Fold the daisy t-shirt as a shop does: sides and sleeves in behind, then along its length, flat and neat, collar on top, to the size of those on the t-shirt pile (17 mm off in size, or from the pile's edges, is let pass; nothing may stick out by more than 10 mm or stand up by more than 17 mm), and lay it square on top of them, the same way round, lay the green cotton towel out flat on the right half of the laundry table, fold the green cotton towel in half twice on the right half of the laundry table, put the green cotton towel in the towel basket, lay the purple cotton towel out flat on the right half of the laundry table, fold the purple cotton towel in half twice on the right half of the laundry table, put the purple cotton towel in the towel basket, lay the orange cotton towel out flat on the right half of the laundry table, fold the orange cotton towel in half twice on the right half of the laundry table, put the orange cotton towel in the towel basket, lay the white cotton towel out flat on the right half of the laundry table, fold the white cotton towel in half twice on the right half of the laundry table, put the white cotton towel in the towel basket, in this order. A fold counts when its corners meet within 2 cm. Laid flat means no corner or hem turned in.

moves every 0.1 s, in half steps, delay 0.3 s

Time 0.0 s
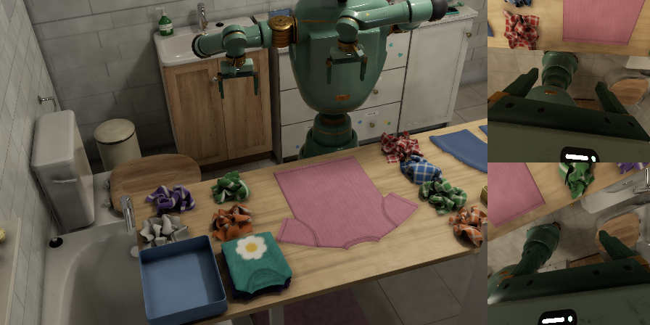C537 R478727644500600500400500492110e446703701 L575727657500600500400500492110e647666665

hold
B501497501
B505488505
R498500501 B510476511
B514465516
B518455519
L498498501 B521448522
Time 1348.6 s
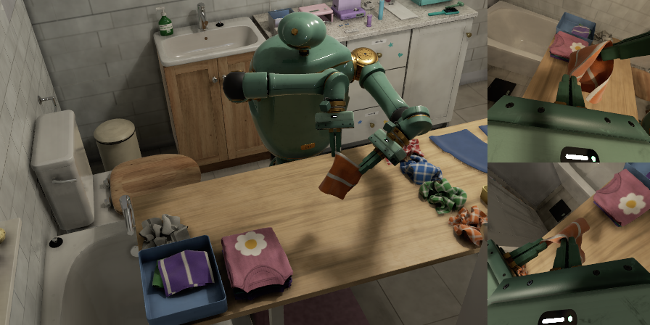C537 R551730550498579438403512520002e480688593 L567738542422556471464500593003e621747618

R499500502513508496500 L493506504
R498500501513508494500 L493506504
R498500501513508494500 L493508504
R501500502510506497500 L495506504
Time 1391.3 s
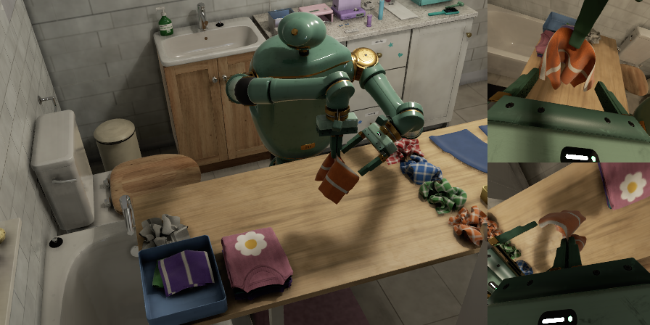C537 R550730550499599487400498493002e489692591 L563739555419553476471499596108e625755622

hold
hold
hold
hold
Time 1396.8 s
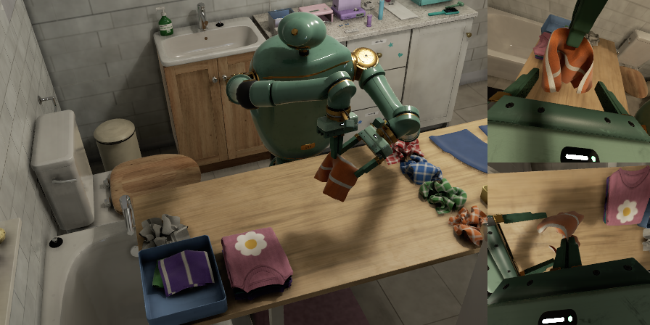C537 R550730550497599486409491460002e490694590 L560742556417550476471499596108e623759623

L496502499
hold
hold
hold
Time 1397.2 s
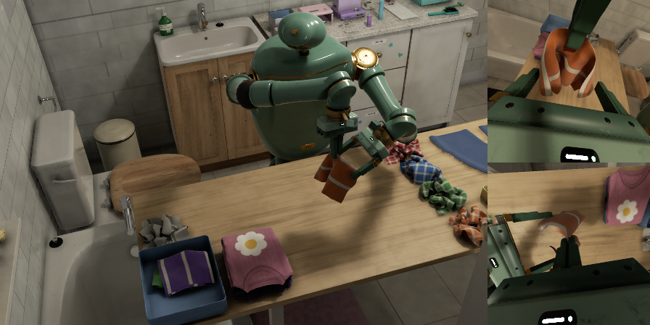C537 R550730550497599486409491460002e490694590 L557743555417550476471499596108e622759623

hold
hold
hold
hold
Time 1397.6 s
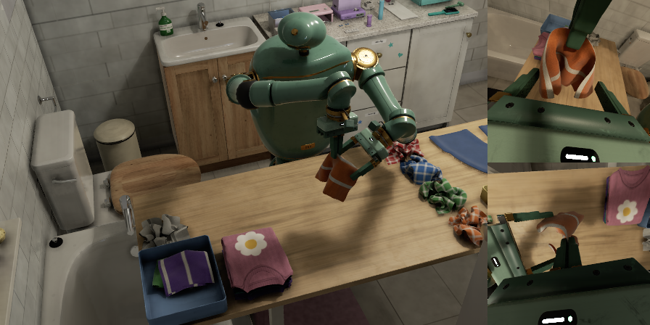C537 R550730550497599486409491460002e490694590 L557743555417550476471499596108e622759623

hold
hold
hold
hold
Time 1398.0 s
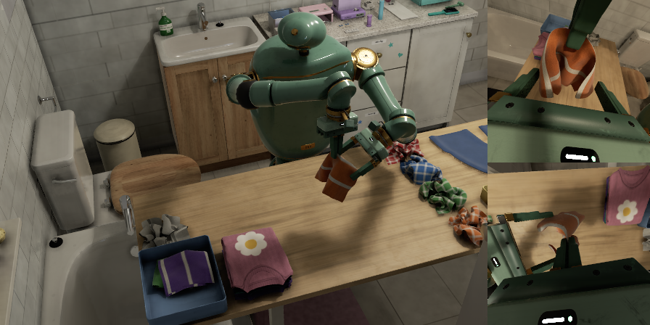C537 R550730550497599486409491460002e490694590 L557743555417550476471499596108e622759623

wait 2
L504496501500500500497
L507494502500500500496
L505496503498500501509
L502498501498500501497
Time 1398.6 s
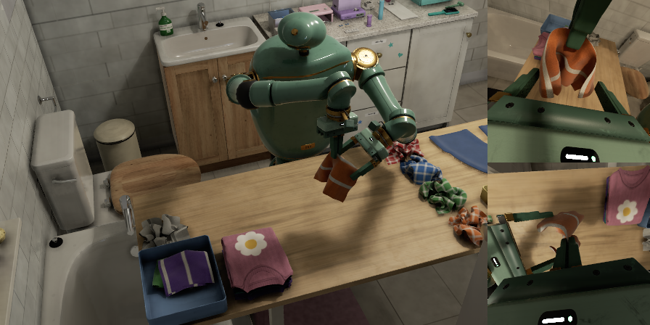C537 R550730550497599486409491460002e490694590 L557743555417550476471499596108e622759623

L500500500500500500497
L500498500500500500497
L499498502500500500497
hold
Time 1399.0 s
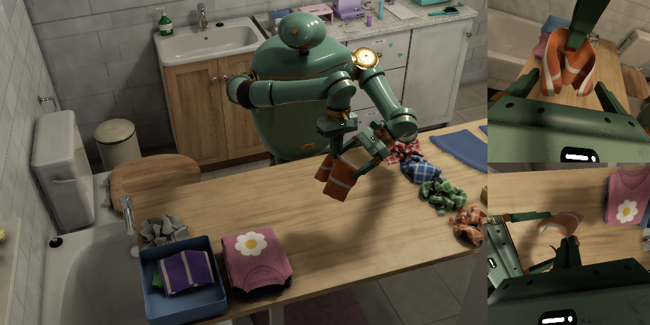C537 R550730550497599486409491460002e490694590 L558743555417550475471500596101e622759623

L501500502500500500497
hold
L500498500500500500497
hold
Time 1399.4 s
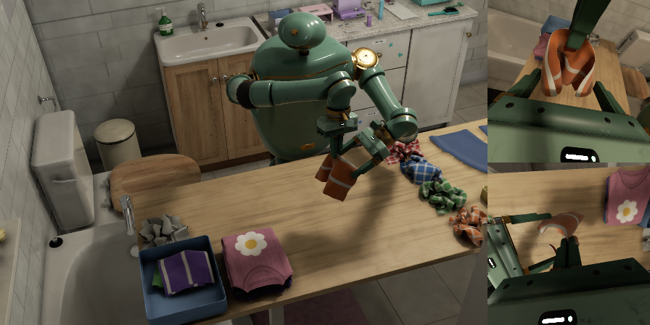C537 R550730550497599486409491460002e490694590 L558743555417550475471499596101e622759623

L501498502500500500497
L502498501
L506498500500500500497
L506496500
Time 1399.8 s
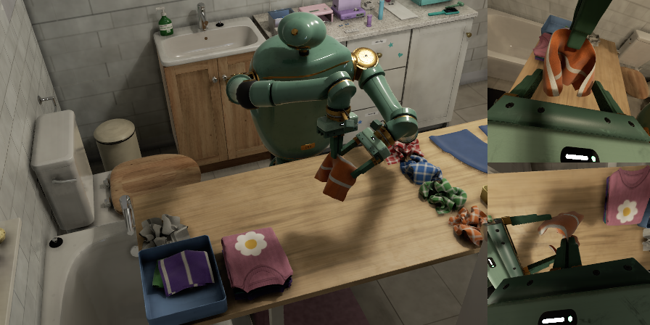C537 R550730550497599486409491460002e490694590 L558743555417550475471499596096e622759623

L504496501500500500497
hold
L501498502500500500497
hold
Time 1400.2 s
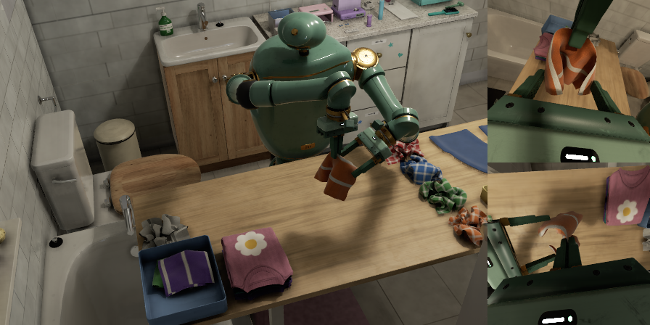C537 R550730550497599486409491460002e490694590 L559742554417550475471499596090e623759623

L501498502500500500497
hold
L499500502499500498497
hold
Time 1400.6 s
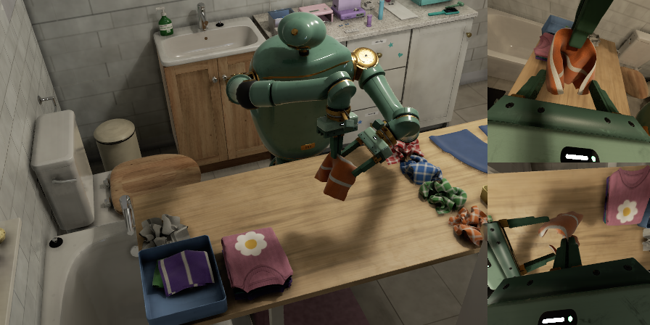C537 R550730550497599486409491460002e490694590 L559742554417550475471499596084e623759623

L499498502500500500497
L500498500
L500498500500500500497
hold
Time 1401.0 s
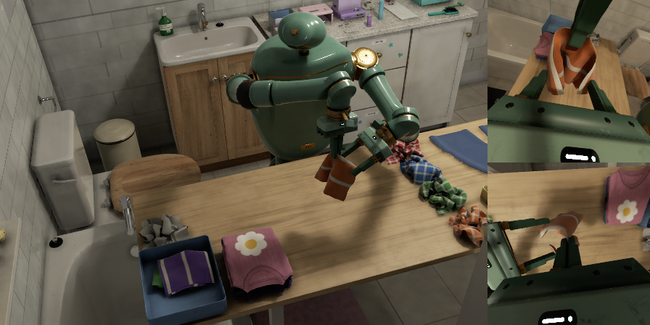C537 R550730550497599486409491460002e490694590 L559742555417550475471499596078e623758623

L499500502500502500497
hold
L501498502500500500497
hold
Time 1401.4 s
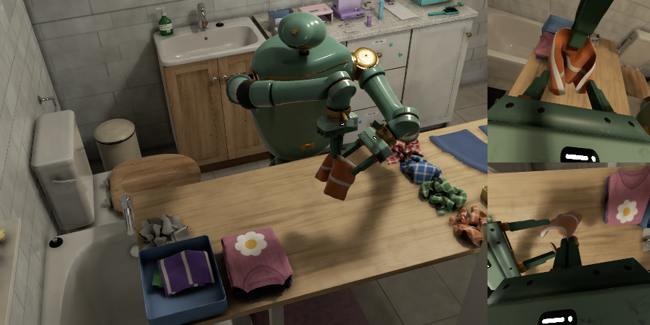C537 R550730550497599486409491460002e490694590 L559742554417550475471499596072e623758623

L501498502500500500497
hold
L500500500498500501497
hold
